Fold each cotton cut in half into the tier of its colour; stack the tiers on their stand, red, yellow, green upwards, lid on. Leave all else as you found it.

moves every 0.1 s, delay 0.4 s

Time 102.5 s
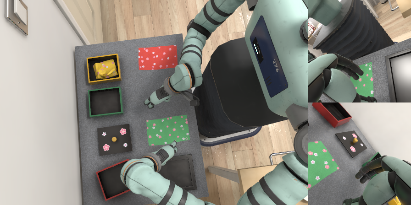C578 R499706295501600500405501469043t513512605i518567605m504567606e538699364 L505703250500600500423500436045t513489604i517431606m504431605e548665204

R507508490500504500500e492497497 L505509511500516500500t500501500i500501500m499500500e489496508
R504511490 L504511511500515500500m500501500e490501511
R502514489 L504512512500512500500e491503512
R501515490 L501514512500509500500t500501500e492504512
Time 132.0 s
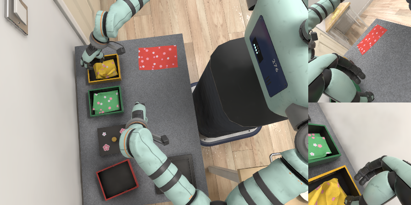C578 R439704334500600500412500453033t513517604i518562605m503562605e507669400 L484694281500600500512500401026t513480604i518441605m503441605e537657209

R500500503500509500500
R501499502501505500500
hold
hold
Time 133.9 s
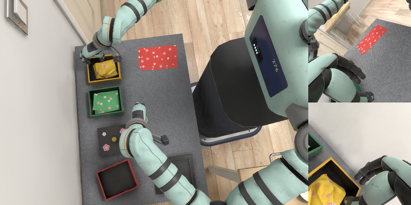C578 R437706337495600499401495484034t513516604i518563605m503563605e510673398 L484694281500600500512500401026t513480604i518441605m503441605e537657209

R500504500498497509500t500499500i499500500m500499500
R501504499498496510500t500503500i500497500m500498500
R501504500497496510500t500499501i500500501
R501505500497496509500t500501500i500499500m500499500
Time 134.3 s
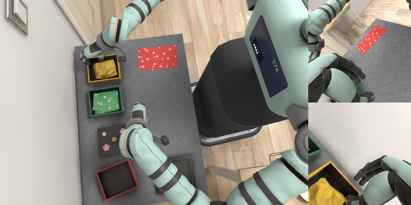C578 R436707337481598494404480479030t513518604i518560605m503561605e514676402 L484694281500600500512500401026t513480604i518441605m503441605e537657209

R501506500498497509500t500506499i500496499m500498499
R501507500498497508500t500501500i500498500m500500501
R501508500t500505499i500496499m500499500
R502510500t500498501i500501501
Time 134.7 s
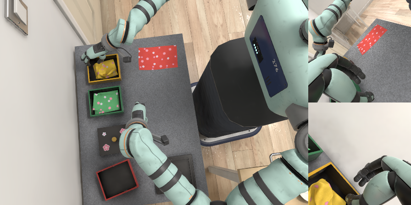C578 R435709336469594490409467475025t513521604i518558605m503559605e518678404 L484694281500600500512500401026t513480604i518441605m503441605e537657209

R502507499m500499500
R501504499
Ri500501500
hold
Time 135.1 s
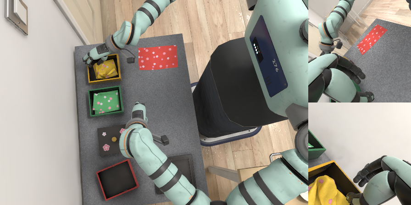C578 R435713336460591486414458472021t513523604i517556605m503558605e522681405 L484694281500600500512500401026t513480604i518441605m503441605e537657209

hold
R501499501
R501500501
R501501500
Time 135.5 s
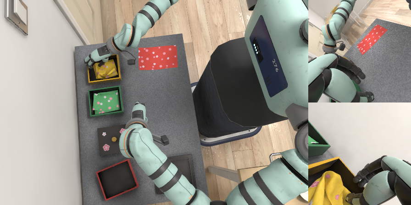C578 R435716336460590486414457472023t513521605i518557606m503557605e523682404 L484694281500600500512500401026t513480604i518441605m503441605e537657209

R502501500
R502501500
R501501500
R501501500
R501501500
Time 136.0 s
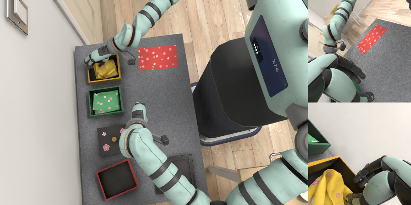C578 R435717336460591486414457472023t513521605i518557606m503557605e523682404 L484694281500600500512500401026t513480604i518441605m503441605e537657209

R501501500
R501498500
hold
hold
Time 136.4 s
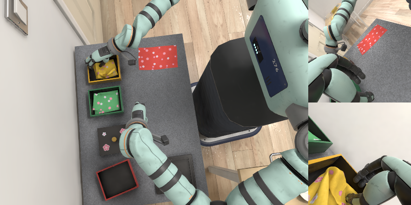C578 R436718336460590486414457472023t513522604i518557606m503557605e523683404 L484694281500600500512500401026t513480604i518441605m503441605e537657209

hold
hold
hold
hold
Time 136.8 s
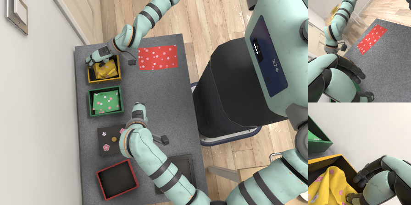C578 R436718336460591486414458472023t513522604i518557606m503557605e523683404 L484694281500600500512500401026t513480604i518441605m503441605e537657209

hold
R502499500
R504499500501500499500
R505499500501500498500
R505499500501500498500
R506499501501500497500
R506499501501500496500
R504499500502500497500t500498500
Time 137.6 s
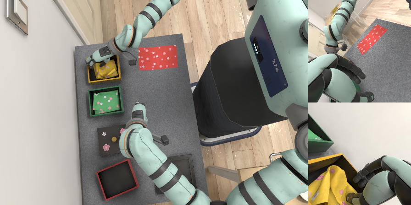C578 R437718336461591487413459472022t513522604i518557606m503557605e524683404 L484694281500600500512500401026t513480604i518441605m503441605e537657209

R503499500502500496500
R502500500502500494500
R500499499502500493500
R500499499503500492500t499497501
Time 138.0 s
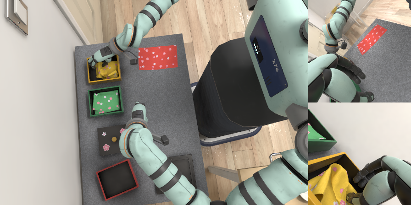C578 R439718337465593489411463471022t513523604i518557606m503557605e523682405 L484694281500600500512500401026t513480604i518441605m503441605e537657209

R500499500503500492500
R500499500503500492500t500497501
R500500500502500492500
R500500500502500492500
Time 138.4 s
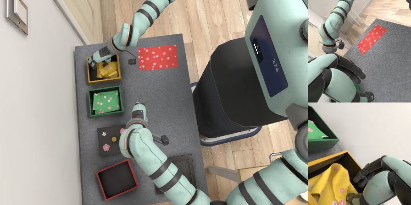C578 R439719337474596492408473470022t513522604i518557606m503557605e520680404 L484694281500600500512500401026t513480604i518441605m503441605e537657209

R500499500503500493500t500497500
R500499499502500494500
R500499499501500495500
R501499500501500497500
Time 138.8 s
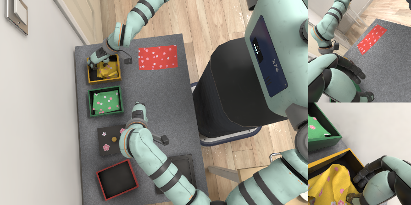C578 R439719337488599496406487470023t513522605i518557606m503557605e515676402 L484694281500600500512500401026t513480604i518441605m503441605e537657209

R501498500501500499500
hold
Rt500501500
Rt500502500
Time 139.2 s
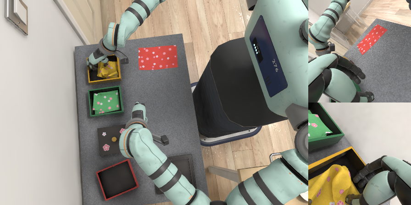C578 R439719337495600498405495469025t513520605i518557606m503557605e513675401 L484694281500600500512500401026t513480604i518441605m503441605e537657209

hold
R501498500
R501496500500501500500
R501496501500504499500
R501498501500508499500
R501499501500511499500
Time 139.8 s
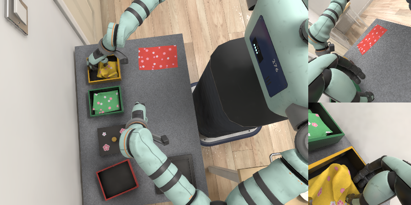C578 R439719337496600499405496469023t513521605i518557606m503557605e512675400 L484694281500600500512500401026t513480604i518441605m503441605e537657209

R501499502500513498500
R501499504501513498500
R502499503501511499500
R502499503500508499500
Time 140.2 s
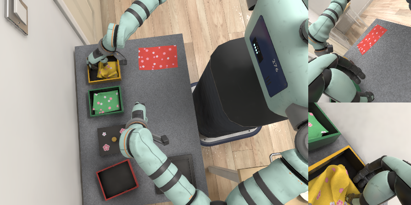C578 R439719337497600499403497478023t513521605i518557606m503557605e512675400 L484694281500600500512500401026t513480604i518441605m503441605e537657209

R501498502500505499500i500499500m500499500
R500498501501503500500t500502500i500498500
Rt501507499i500495499m500498500
R501499501t500502500i500498500m500499500
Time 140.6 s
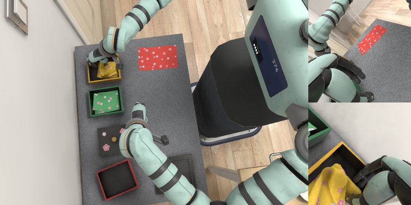C578 R439719338500600500400500496023t513521605i518557606m503557605e512677396 L484694281500600500512500401026t513480604i518441605m503441605e537657209

Rt500506499i500495499m500497499
Rt499501500i500499500m500497500
Rt500502500i500499500m500499500
Rt501506498i500496499m500498499
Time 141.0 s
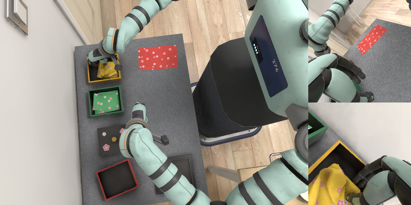C578 R439719339500600500400500499018t513525604i518554605m503556605e512678395 L484694281500600500512500401026t513480604i518441605m503441605e537657209

Rt501512497i500492498m500496499
Rm500496499
hold
Rt500505498i500496499m500497499
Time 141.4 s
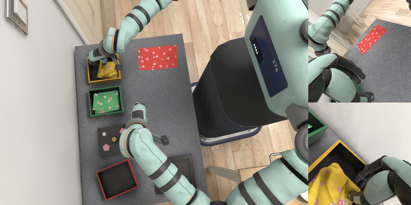C578 R439719339500600500400500499013t513527604i518552605m503554605e513678395 L484694281500600500512500401026t513480604i518441605m503441605e537657209

Rt500505498
Ri499495498
Rt501505498m500498500
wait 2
Rt501506498i500494498
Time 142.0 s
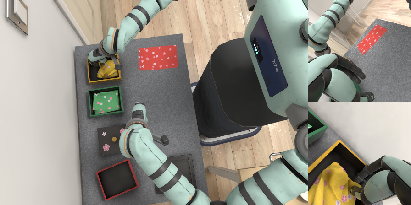C578 R439719339500600500400500499000t513536602i518547604m504548603e513678395 L484694281500600500512500401026t513480604i518441605m503441605e537657209

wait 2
R501497500m500499500 Lm500499500
R501495500 L501498497
R501492500500500501500 L502498494t500502500i500498500m500498500
R502487499499500502500m500498499 L502499488500499500500
R503482498499499503500 L502499483500498500500t500503500i500497500m500497500
R504478498500499504500 L502498479500497500500m500498500
R505476497500499505500 L502498476t500503500i500497500m500497500
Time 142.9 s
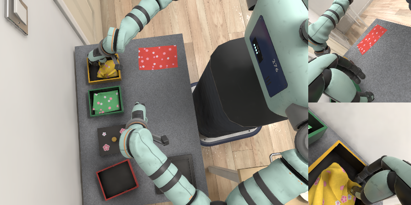C578 R439719339500600500400500499000t513536602i517547604m503547604e512678395 L484694281500600500512500401027t513480604i518441605m503441605e537657208

R505475496500499505500 L502499474500498500500
R505475496500499504500e496495502 L502499474500497500500t500503500i500497500m500498500
R505476496500499504500e496494502 L503499475500497500500t500503500m500498500
R505477496500499505500 L502500475499498500500i500498500m500498500
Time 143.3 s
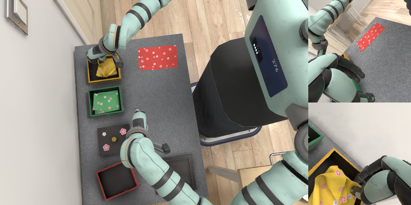C578 R440712338495600499400495498000t513536602i517547604m503547604e513677397 L484694274500600500515500401032t513483604i518439605m503438605e541657204

R506478497500499505500 L502499475499498500500t500503500i500497500m500497500
R507478497499499504500 L502499475500497500500
R509476496499499505500 L503500475500497500500t500503500i500497500m500497500
R510475496500499507500 L503499475500498500500
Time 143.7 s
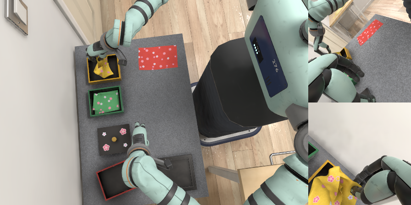C578 R442701337488599499401488497000t513536602i517547604m503547604e512676398 L485694262500600501518501402037t513486604i518436605m503436605e547655198

R512475496500499507500 L503499475500498500500t500503500i500497500m500497500
R513475496500499507500 L502499476500497500500
R514475496499499507500 L502499479t500503500i500497500m500497500
R516477496499499507500e499500500 L503499482499498500500
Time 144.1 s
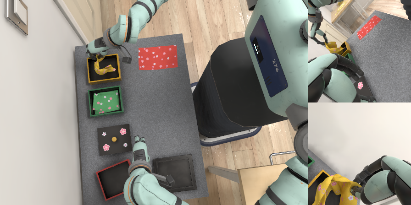C578 R444691335481598498402481495000t513536602i517547604m503546604e512675399 L485695251500600501522501403043t512488604i518433605m503433605e552654194

R516481496500499507500e499500500 L502498487t500502500i500498500m500498500
R515485495500499507500 L501498493
R516490494499499506500 L501499497
R517495493499499505500
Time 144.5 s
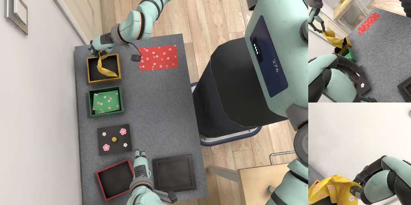C578 R449681333470595497405470494000t513536602i517547604m503546604e512676398 L486695240500600501525501403048t512491604i518430605m503430605e557652191

R516498492500500504500
R515499490500500502500
R515499489500499501500
R516498489
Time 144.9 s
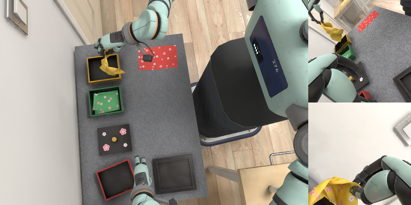C578 R456674330460592496409460493000t513536602i517547604m503546604e513677398 L486695236500600500527500404052t512493604i518428605m503428605e559652190

R517499488500500501500e502507487
R518499488500500502500
R519499488
R519499488500499501500
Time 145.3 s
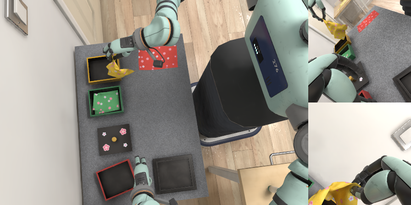C578 R462674326456590496411456492000t513536602i517547604m503546604e515681394 L486695236500600500527500404052t512493604i518428605m503428605e559652190

R518499486500499501500
R518499485500499501500
R519499484499499501500
R520499484499499501500e505506481
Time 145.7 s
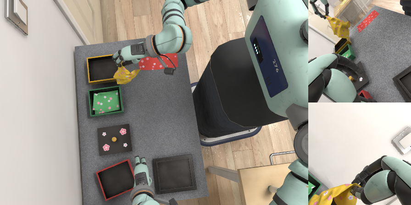C578 R471674319454589495412454492000t513536602i517547604m503546604e517686385 L486695236500600500527500404052t512493604i518428605m503428605e559652190

R521498483500500502500e505505479
R520498482e507506477
R519499483500499501500
R517499486
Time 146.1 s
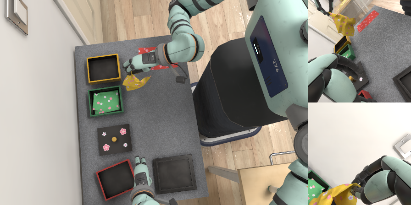C578 R478674313453588494412453491000t513536602i517547604m503546604e520689378 L486695236500600500527500404052t512493604i518428605m503428605e559652190

R512499490
R507499494
R504499498
hold
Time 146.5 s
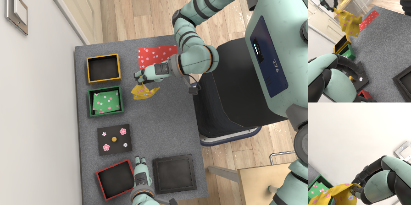C578 R486674305451587494414451490000t513536602i517547604m503546604e523692369 L486695236500600500527500404052t512493604i518428605m503428605e559652190

hold
hold
hold
R500498502
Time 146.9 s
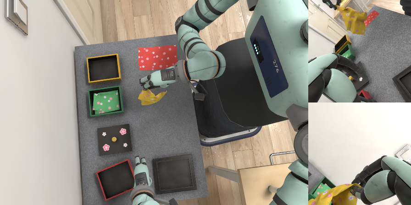C578 R490674301451587494414451490000t513536602i517547604m503546604e525693364 L486695236500600500527500404052t512493604i518428605m503428605e559652190

R500499503500500501500
hold
hold
hold
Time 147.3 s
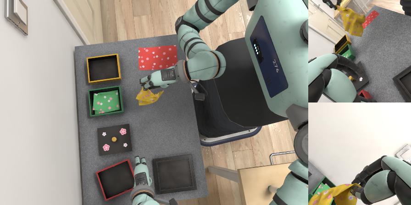C578 R490674301451587494414451490000t513536602i517547604m503546604e525693364 L486695236500600500527500404052t512493604i518428605m503428605e559652190

hold
hold
hold
hold
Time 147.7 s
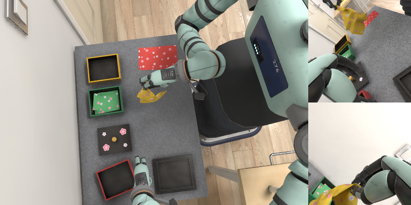C578 R490674302450587494414450490000t513536602i517547604m503546604e525693365 L486695236500600500527500404052t512493604i518428605m503428605e559652190

hold
hold
hold
hold
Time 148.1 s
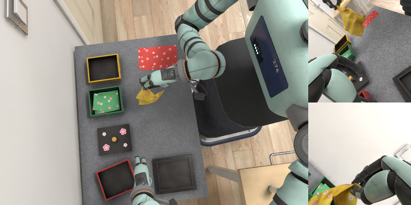C578 R490674302450587494414450490000t513536602i517547604m503546604e525693365 L486695236500600500527500404052t512493604i518428605m503428605e559652190

hold
hold
hold
hold
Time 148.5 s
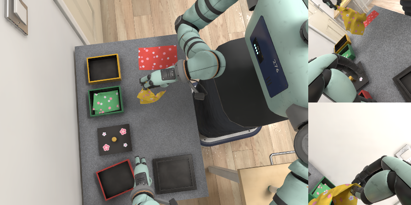C578 R490674302450587494414450490000t513536602i517547604m503546604e525693365 L486695236500600500527500404052t512493604i518428605m503428605e559652190

hold
hold
hold
hold
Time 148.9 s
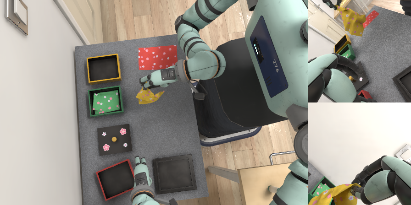C578 R490674302450587494414450490000t513536602i517547604m503546604e525693365 L486695236500600500527500404052t512493604i518428605m503428605e559652190

hold
hold
hold
hold
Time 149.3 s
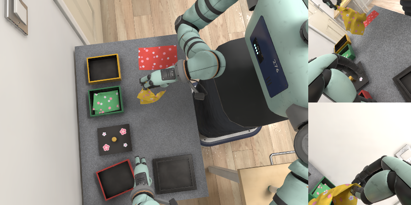C578 R490674302450587494414450490000t513536602i517547604m503546604e525693365 L486695236500600500527500404052t512493604i518428605m503428605e559652190

hold
hold
hold
hold
